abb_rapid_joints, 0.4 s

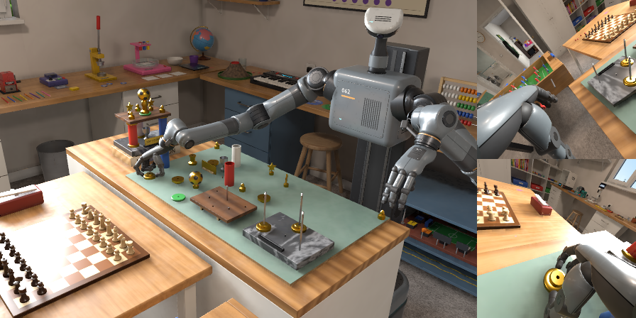R joints 33 44 -13 54 27 -54 58, 688 -562 10, 20 18 -96, 60 -80 -3, 26, tips 17 17 107, 27 75 109, 6 43 74, -13 40 66. L joints 4 57 18 133 56 -96 28, 482 368 243, 0 0 -100, -100 0 0, 96, tips 17 13 122, 29 -106 123, 6 -107 125, -18 -107 121. Torso joints 584. Base. Camera 1521 832 799, -63 -66 -40, -73 68 2
T_ROB_R: MoveAbsJ [32.8,43.9,-12.7,53.8,26.6,-53.8,58.4], vmax, fine, tool0;
T_ROB_R: g_MoveTo 25.7;
T_ROB_R: Set_thumb [17.3,17.3,107.4];
T_ROB_R: Set_index [26.6,75.5,108.6];
T_ROB_R: Set_middle [5.6,43.5,73.7];
T_ROB_R: Set_ring [-13.2,40.5,65.6];
T_ROB_L: MoveAbsJ [4.2,56.7,17.8,133.5,56.3,-95.8,28.1], vmax, fine, tool0;
T_ROB_L: g_MoveTo 96.0;
T_ROB_L: Set_thumb [16.8,12.6,122.0];
T_ROB_L: Set_index [29.1,-106.0,123.5];
T_ROB_L: Set_middle [5.6,-106.9,124.6];
T_ROB_L: Set_ring [-18.0,-107.0,121.0];
Set_torso [583.6];
Set_base [0.0,0.0,0.0];

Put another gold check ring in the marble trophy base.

T_ROB_R: MoveAbsJ [32.8,44.0,-12.6,54.2,26.6,-54.2,58.4], vmax, fine, tool0;
T_ROB_R: g_MoveTo 10.7;
T_ROB_R: Set_thumb [18.1,20.9,107.0];
T_ROB_R: Set_index [26.6,70.7,108.1];
T_ROB_R: Set_middle [5.6,43.5,69.5];
T_ROB_R: Set_ring [-13.2,40.5,61.3];
